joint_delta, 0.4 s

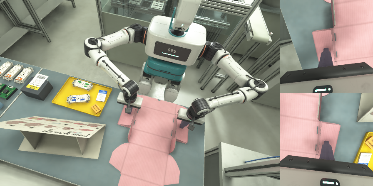R joints 100 34 -102 98 98 -83 61, 470 -148 882, 0 0 -100, 2 -100 0, 0. L joints 97 41 -97 101 95 -86 61, 464 180 882, 0 0 -100, 2 -100 0, 0. Torso joints 306. Base. Camera 837 -46 1701, -53 -8 -84, -27 96 8

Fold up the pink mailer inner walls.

R555511546504553430498501 L556507545501556428500501 B500500500
